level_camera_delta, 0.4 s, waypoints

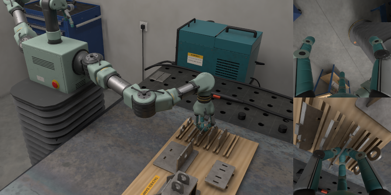R 259 844 1066, 7 100 -5, -84 8 53, 1, tips 0 -12 146, 4 4 145, -6 4 144. L -514 581 1761, 0 100 0, 85 0 -53, 142, tips 0 82 147, 71 -41 147, -71 -41 147. Base. Camera 911, 0 54 84, 100 0 0

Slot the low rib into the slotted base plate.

R470453479500500500518t500522487i476484478m524485480 L499500500500500500500 B500500500
